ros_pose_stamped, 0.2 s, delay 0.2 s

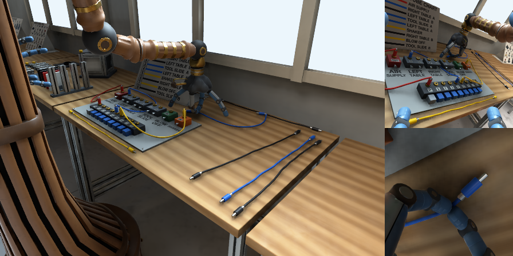R 610 -183 16, 0 0 -100, 93 36 0, 0, tips 0 -9 166, 139 0 161, 1 10 166, -140 0 161. L 123 297 244, 84 -55 1, -19 -26 95, 195, tips 0 110 179, 110 0 179, 0 -109 179, -109 0 179. Camera -220 -1006 505, 63 64 -44, 72 -70 0
right_pose: {position: {x: 0.6098, y: -0.1830, z: 0.0160}, orientation: {x: -0.566, y: -0.824, z: 0.000, w: 0.001}}
right_gripper: {position: 0.0000}
right_thumb: {thumb_x: 0.0000, thumb_y: -0.0085, thumb_z: 0.1658}
right_index: {index_x: 0.1390, index_y: -0.0001, index_z: 0.1611}
right_middle: {middle_x: 0.0008, middle_y: 0.0098, middle_z: 0.1656}
right_ring: {ring_x: -0.1400, ring_y: 0.0001, ring_z: 0.1605}
left_pose: {position: {x: 0.1231, y: 0.2973, z: 0.2440}, orientation: {x: 0.664, y: 0.229, z: 0.437, w: 0.562}}
left_gripper: {position: 0.1954}
left_thumb: {thumb_x: 0.0000, thumb_y: 0.1098, thumb_z: 0.1786}
left_index: {index_x: 0.1101, index_y: 0.0000, index_z: 0.1786}
left_middle: {middle_x: 0.0000, middle_y: -0.1094, middle_z: 0.1794}
left_ring: {ring_x: -0.1093, ring_y: 0.0000, ring_z: 0.1793}

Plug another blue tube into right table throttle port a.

right_pose: {position: {x: 0.6102, y: -0.1805, z: 0.0060}, orientation: {x: -0.566, y: -0.824, z: 0.000, w: 0.000}}
right_thumb: {thumb_x: 0.0000, thumb_y: -0.0010, thumb_z: 0.1597}
right_index: {index_x: 0.1401, index_y: -0.0001, index_z: 0.1601}
right_middle: {middle_x: 0.0001, middle_y: 0.0007, middle_z: 0.1582}
right_ring: {ring_x: -0.1401, ring_y: 0.0001, ring_z: 0.1603}
left_pose: {position: {x: 0.1232, y: 0.2974, z: 0.2440}, orientation: {x: 0.663, y: 0.228, z: 0.437, w: 0.563}}
left_thumb: {thumb_x: 0.0000, thumb_y: 0.1103, thumb_z: 0.1787}
left_index: {index_x: 0.1102, index_y: 0.0000, index_z: 0.1785}
left_middle: {middle_x: 0.0000, middle_y: -0.1098, middle_z: 0.1792}
left_ring: {ring_x: -0.1099, ring_y: 0.0000, ring_z: 0.1795}
